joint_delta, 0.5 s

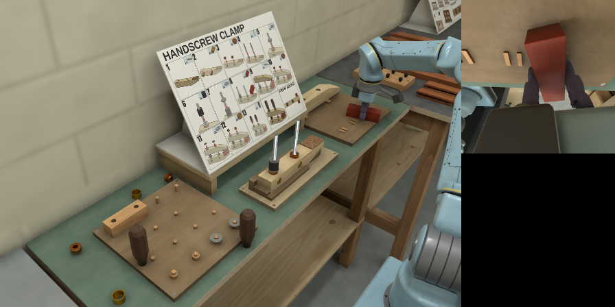R joints 79 43 57 85 -62 86 -59, 441 -403 31, -1 0 -100, 27 -96 0, 31. Torso joints 300. Base. Camera 15 723 665, 54 -62 -57, -76 -65 0

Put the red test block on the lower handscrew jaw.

R500425542578549491605469 B500500500
